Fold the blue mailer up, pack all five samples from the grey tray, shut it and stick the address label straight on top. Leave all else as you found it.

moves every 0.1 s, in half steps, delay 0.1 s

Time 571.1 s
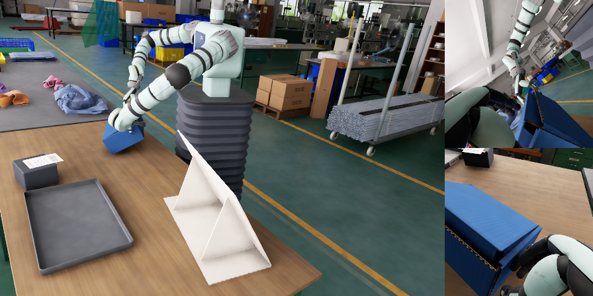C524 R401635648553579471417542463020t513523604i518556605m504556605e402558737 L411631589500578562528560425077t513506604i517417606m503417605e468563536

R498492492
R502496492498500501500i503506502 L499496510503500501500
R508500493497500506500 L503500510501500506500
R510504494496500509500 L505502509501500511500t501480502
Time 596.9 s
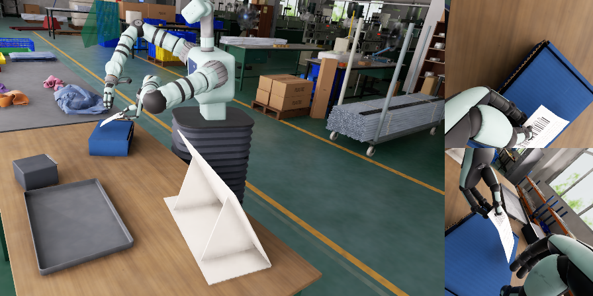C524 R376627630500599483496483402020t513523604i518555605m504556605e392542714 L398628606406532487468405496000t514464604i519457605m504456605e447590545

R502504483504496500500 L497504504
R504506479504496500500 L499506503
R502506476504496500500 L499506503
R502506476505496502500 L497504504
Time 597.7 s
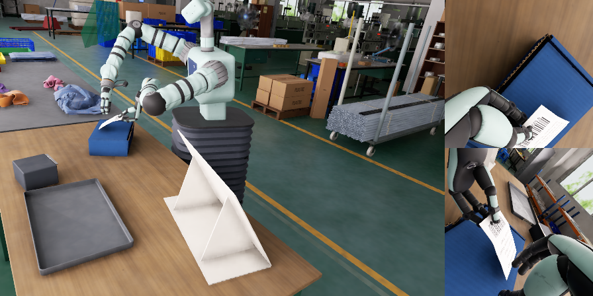C524 R376631621502599490502490401032t513517604i518562605m504562605e392542700 L396632607406532487468405496000t514464604i519457605m504456605e447593546

R503504477504496500500 L503506501501500497500
R503504477 L503506501
R503506477503498501500 L503506501501500497500
R505506476503496501500 L503506501
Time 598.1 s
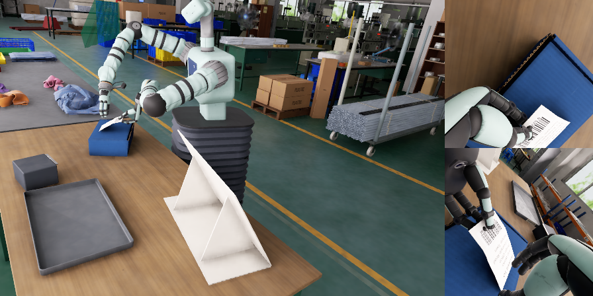C524 R376633616502600493504493400032t513517604i518562605m504562605e393543692 L396634607407533487467406495000t514464604i519457605m504456605e447594546

R504506479503496501500 L503506501500500496500
R504506479503498501500 L505506502
R504506479503498501500 L506506503500500496500t504480490
R506506478503496501500 L506506503
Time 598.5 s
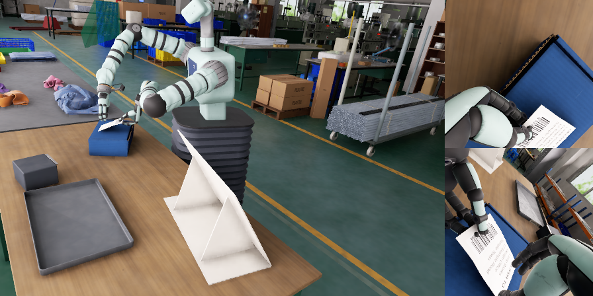C524 R377635610502600496507495400032t513517604i518562605m504562605e395544685 L397636607408536487464407495000t514464604i519457605m504456605e447595546

R506506478501496502500 L505506502500500496500
R506504478501498502500 L505504502502500495500
R505504484503498501500 L505502502
R501502490 L504502500
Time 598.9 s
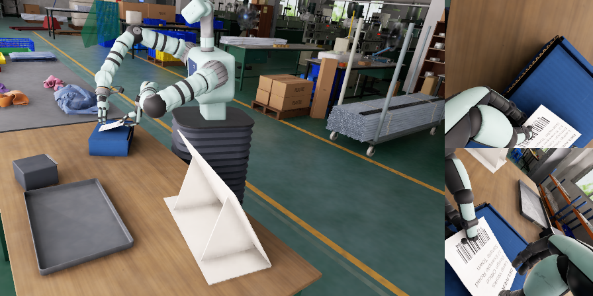C524 R377637605502600498510497400032t513517604i518562605m504562605e396546679 L397638608409539487461408495000t514464604i519457605m504456605e447595547

R503500496 L503500501499500498500
hold
hold
hold
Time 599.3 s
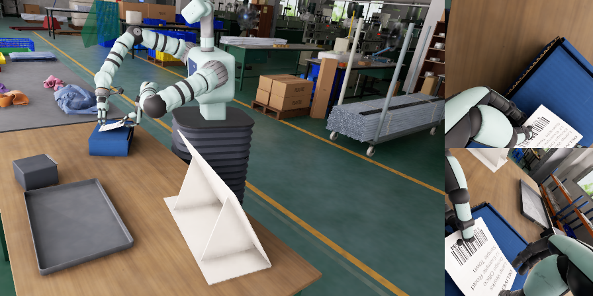C524 R377638604502600498510498401032t513517604i518562605m504562605e397547677 L398639607409540487460408495000t514464604i519457605m504456605e448595547

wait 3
L501496502
hold
hold
R501500502
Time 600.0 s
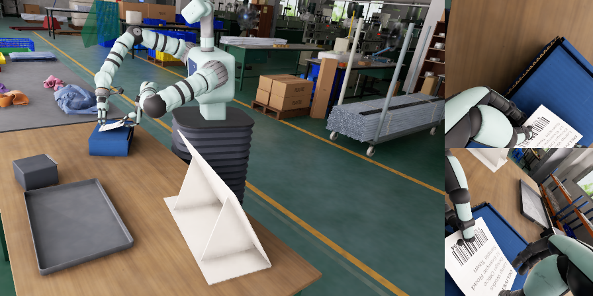C524 R377638604502600498510498401032t513517604i518562605m504562605e397547677 L398639607409540487460408495000t514464604i519457605m504456605e447595547

R501502502
R502506499
R502508499
R502510499
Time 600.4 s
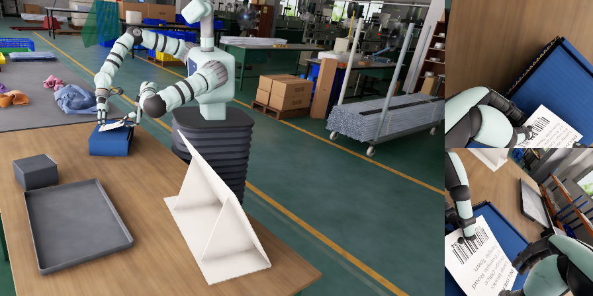C524 R377639604502600498510498401032t513517604i518562605m504562605e396548677 L398639607409540487460408495000t514464604i519457605m504456605e447595547

R502510499
R501510502
R501510502
R501510502 L499498503
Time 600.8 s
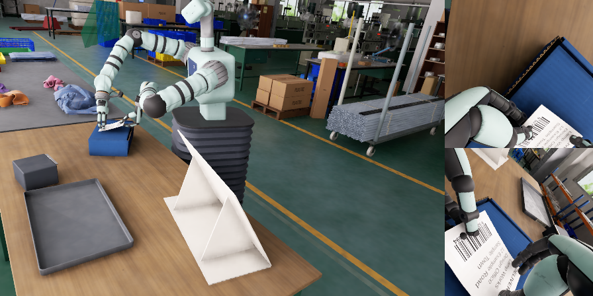C524 R377642604502600498510498401032t513517604i518562605m504562605e396551677 L398639607409540487460408495000t514464604i519457605m504456605e447595547

R502508503
R502506503
R504508503t500499501
hold
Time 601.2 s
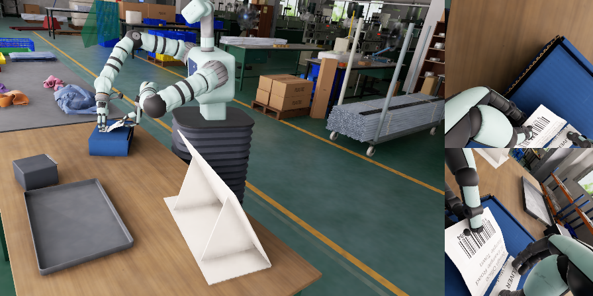C524 R377643604502600498510498401032t513517604i518562605m504562605e396552676 L397639608409540487460408495000t514464604i519457605m504456605e447595547

Rm500501501
hold
Rt500498501
Lt503485493i497510495m500506497
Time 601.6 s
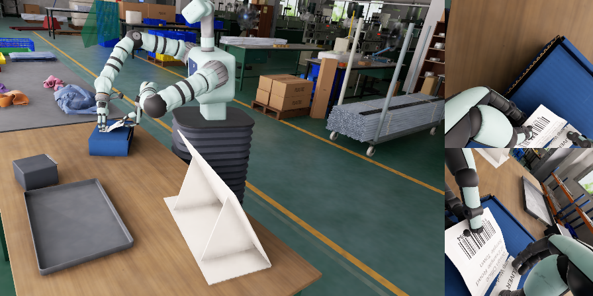C524 R377643604501600499510498401032t512517604i518562605m504562605e396552676 L397639608409540487460408495000t514464604i519457605m504456605e447595547

Lt501495498i499503499m500502499
Lt500501500i501500500m500499500
Li501499500m500498500
Rt501497500 Lt500502500i501498500m500498500
